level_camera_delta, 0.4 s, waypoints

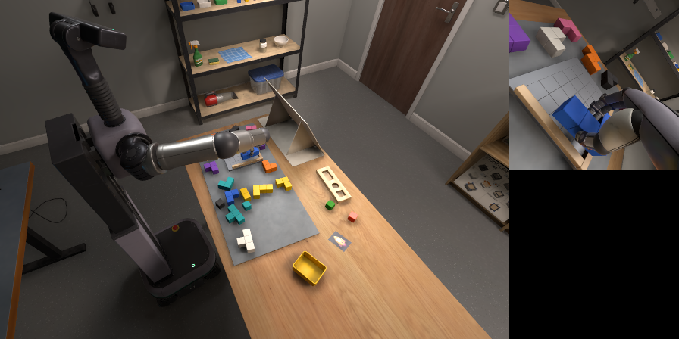R -36 920 902, 0 100 0, -46 0 89, 24, tips 13 21 104, 20 58 105, 6 58 105, -9 36 47. Base. Camera 1820, -1 76 65, 100 1 0

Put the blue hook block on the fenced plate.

R499504506500512499486t503525491i498487496m499487495r500500501 B500500499
